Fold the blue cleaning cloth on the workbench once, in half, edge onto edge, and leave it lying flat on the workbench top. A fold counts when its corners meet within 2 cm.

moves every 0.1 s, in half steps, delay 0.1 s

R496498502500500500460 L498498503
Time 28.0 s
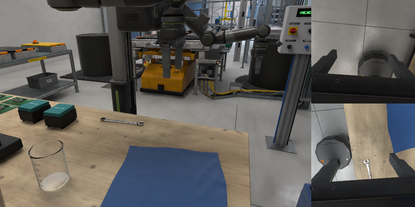C522 R510539408500600500463500407110e437480405 L642572543500600500463500407110e577526576

R485508487500512500460
R466522465500532500460
R450534449500546500500
R443542442498552499460
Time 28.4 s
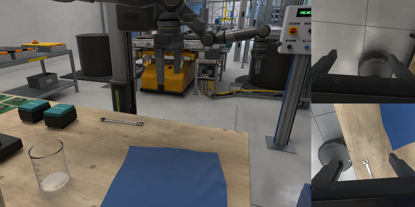C522 R506542403500600501449500414100e435475405 L642572543500600500463500407110e577527576

R444548440498554499460
R447550440500554500463
R447552442500554500500
R447552442497554501500
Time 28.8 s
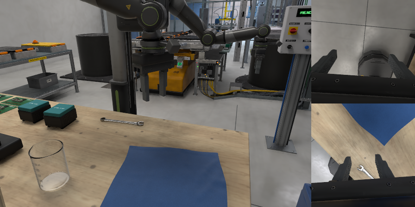C522 R495554389500600501418501442043e430468407 L642572543500600500463500407110e577527576

R446554444497554501500
R448556445500554500500
R449558446500554500500
R453558449497554501500
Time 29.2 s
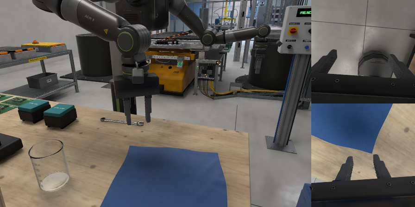C522 R483567376500600501402501481042e426480410 L642572543500600500463500407110e577526576

R459554453497548501500
R464546461499540502500
R475530476500528500500
R490512493
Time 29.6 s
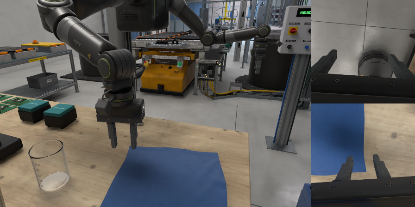C522 R475579365500600501401500515042e427494413 L642572543500600500463500407110e577526576

R499500502497502501500
hold
hold
R501506498
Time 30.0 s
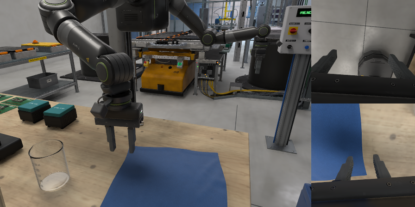C522 R474580365500600500402500518042e427496414 L642572543500600500463500407110e577526576

R504524493
R504534493
R502530497498500499503
R500522500
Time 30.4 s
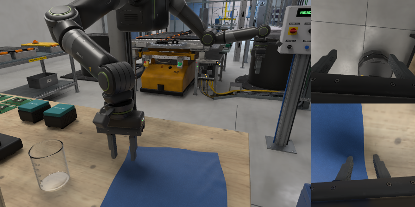C522 R475585363500600500402500518042e430502415 L642572543500600500463500407110e577526576

R498516503500500500484
R499508504
R501500503500500500468
R498500503
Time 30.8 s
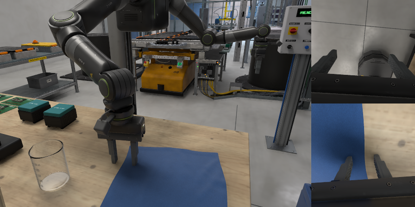C522 R475588363500600500402500518045e431506416 L642572543500600500463500407110e577526576

R498502503499500502460
R496502502499500502467
hold
hold
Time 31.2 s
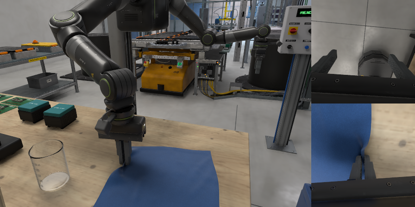C522 R476588363500600500402500518002e432506416 L642572543500600500463500407110e577526576

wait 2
R498500503
R498494503502500508500
R501486503504500519500
R505480503505500528500
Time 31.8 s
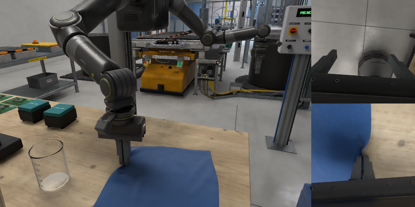C522 R475588363498600500402498518002e432506416 L642572543500600500463500407110e577526576

R508480503505500532500
R508482503505500532500
R508484503505500532500
R509488501505500532500
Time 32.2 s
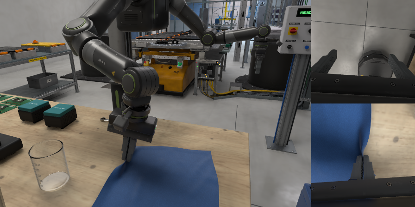C522 R477585363476597504405475517002e443512414 L642572543500600500463500407110e577526576

R512488501506500531500
R516488501506500531500
R521490502505500532500
R529490500504500529500
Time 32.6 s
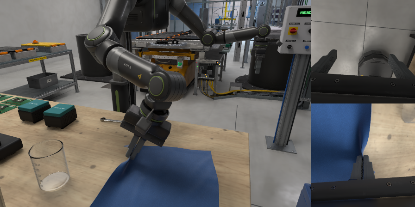C522 R480583363454588509413453516002e460518414 L642572543500600500463500407110e577527576

R537490499504500527500
R529492500503498521500
R513496502
hold
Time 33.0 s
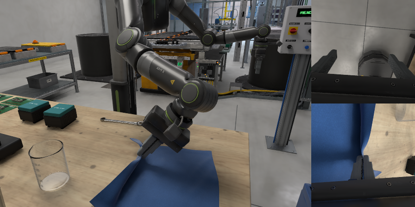C522 R487581362437577512424436514002e481518414 L642572543500600500463500407110e577527576

R495496504
hold
hold
hold
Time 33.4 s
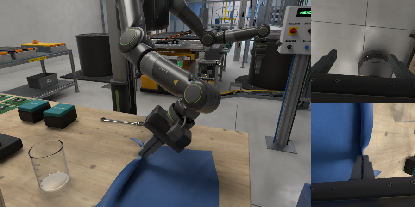C522 R487581362437577511425436513002e482518414 L642572543500600500463500407110e577527576

hold
hold
hold
hold
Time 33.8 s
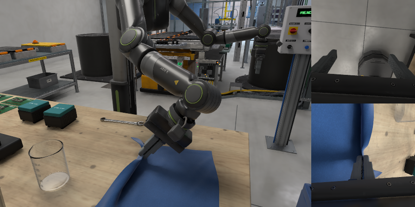C522 R487581362437577511425436513002e482518414 L642572543500600500463500407110e577527576

R474486492501488496500
R453476480501476491500
R447478479504476491500
R460486480506482492500
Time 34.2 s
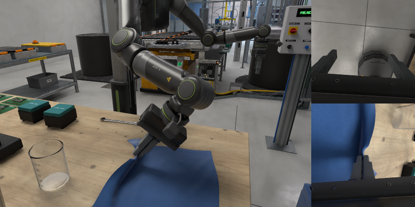C522 R483579359438579506422438506002e473519414 L642573543500600500463500407110e577527576

R500496486503490499500
R542506495498494506500
R571516509494496506500
R576518520493496503500
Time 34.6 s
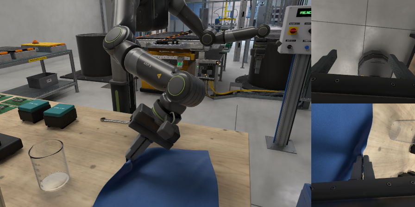C522 R482578355439579502421439497002e474517413 L642572543500600500463500407110e577526576

R545510516494496501500
R512500508
hold
hold
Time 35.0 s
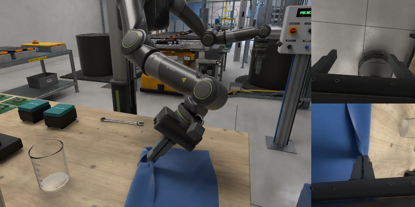C522 R493581358438578497422438498002e483520416 L642572543500600500463500407110e577527576

hold
hold
R500496507
R499494509
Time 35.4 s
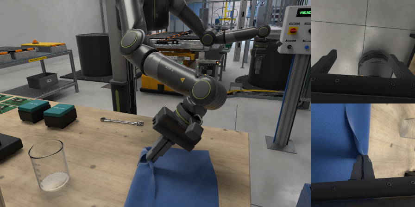C522 R492581357438579498421438498002e483520416 L642572543500600500463500407110e577527576

hold
hold
R498496503
hold
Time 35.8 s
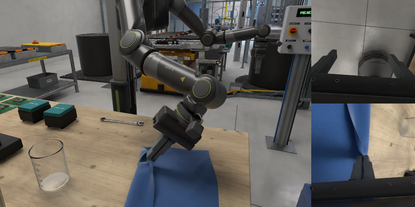C522 R493581358438579498421438498002e482520416 L642572543500600500463500407110e577527576

R506496502499500497500
R528496495490498490500
R551494486482498483500
R560496480487504477500
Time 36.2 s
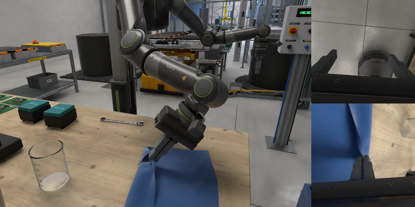C522 R496581357441580495419441499002e482520416 L642572543500600500463500407110e577527576

R557496476495508472500
R550496476499508470500
R541496479499506470500
R535494485499504470500
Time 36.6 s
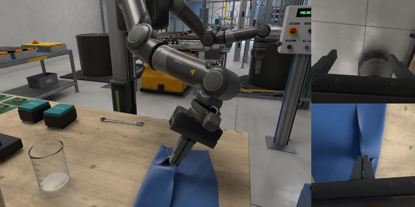C522 R508581351457590493410457506002e489515414 L642572543500600500463500407110e577527576

R528494490499502470500
R526494491497502469500
R522494493497502472500
R513494499500500483500
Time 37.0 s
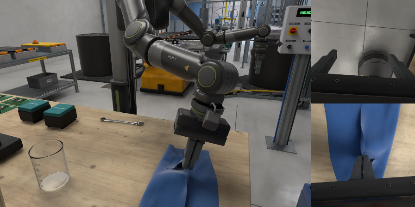C522 R515580348478597492403479509002e486513412 L642572543500600500463500407110e577527576

hold
hold
hold
hold
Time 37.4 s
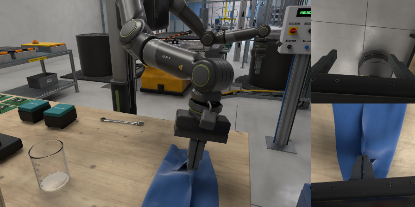C522 R517580347485599492401486509002e483513411 L642572543500600500463500407110e577527576

hold
R495498504
R494498506
R495498504
hold
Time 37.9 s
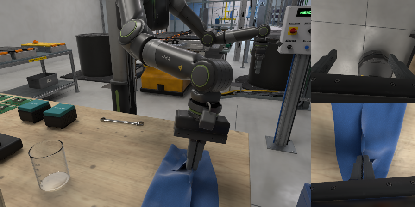C522 R517580347485599492401486509002e483513411 L642572543500600500463500407110e577527576

hold
hold
R511496502491494492500
R525494502486488485500
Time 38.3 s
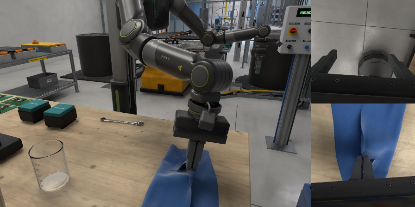C522 R517580347486599491401487508002e483513411 L642572543500600500463500407110e577527576

R533494512487490487500
R538496523493496493500
R528502533502502501500
R517504538509508508500
